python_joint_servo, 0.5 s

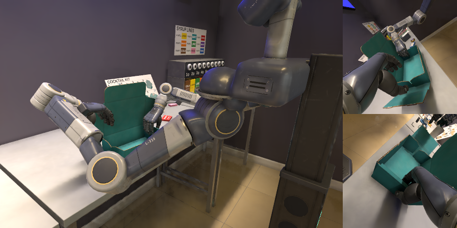R joints 14 64 -53 58 79 -87 -63, 553 -26 925, 0 -3 -100, -10 99 -3, 3, tips 14 38 123, 17 56 125, 4 55 124, -12 55 120, -26 53 109. L joints 56 67 -46 66 -72 102 113, 507 285 1056, 6 -37 -93, -17 91 -37, 55, tips 15 -12 124, 21 -82 126, 3 -82 125, -12 -82 122, -27 -84 109. Torso joints 580. Base. Camera -168 685 1368, 62 -72 -31, -75 -66 4
right.servo_j([0.243, 1.116, -0.933, 1.015, 1.386, -1.518, -1.095])
right.gripper.move(0.003)
right.move_thumb(0.014, 0.038, 0.123)
right.move_index(0.017, 0.056, 0.125)
right.move_middle(0.004, 0.055, 0.124)
right.move_ring(-0.012, 0.055, 0.120)
right.move_little(-0.026, 0.053, 0.109)
left.servo_j([0.973, 1.161, -0.802, 1.158, -1.262, 1.774, 1.968])
left.gripper.move(0.055)
left.move_thumb(0.015, -0.012, 0.124)
left.move_index(0.021, -0.082, 0.126)
left.move_middle(0.003, -0.082, 0.125)
left.move_ring(-0.012, -0.082, 0.122)
left.move_little(-0.027, -0.084, 0.109)
torso.move(0.580)
base.move(0.000, 0.000, 0.000)

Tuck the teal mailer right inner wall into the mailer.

right.servo_j([0.247, 1.114, -0.934, 1.021, 1.383, -1.517, -1.094])
right.gripper.move(0.000)
right.move_thumb(0.018, 0.069, 0.108)
right.move_index(0.019, 0.038, 0.117)
right.move_middle(0.005, 0.048, 0.120)
right.move_ring(-0.012, 0.054, 0.120)
right.move_little(-0.026, 0.052, 0.109)
left.servo_j([0.975, 1.159, -0.801, 1.164, -1.262, 1.772, 1.970])
left.move_index(0.021, -0.081, 0.126)
left.move_middle(0.004, -0.082, 0.125)
left.move_little(-0.027, -0.085, 0.109)
base.move(0.013, -0.021, 0.010)
